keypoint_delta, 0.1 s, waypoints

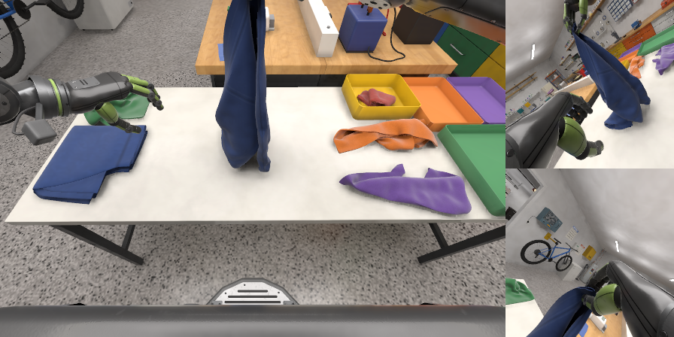R -3 118 452, -46 69 55, -44 -72 54, 0, tips 16 39 124, 20 55 125, 4 54 124, -13 50 122, -27 52 109. L -235 320 364, 29 91 30, -64 42 -64, 55, tips 15 -12 125, 21 -82 126, 4 -82 125, -13 -82 122, -27 -84 110. Base. Head 0 55. Camera 600, 0 82 57, 100 0 0

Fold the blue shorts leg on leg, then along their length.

R500499500499498502503505498t500513495i500494498m500498499r500500500l500500500 L500500500497502497503498503t500500500i500499500m500501500r500500500l500500500 B500500500 E500497
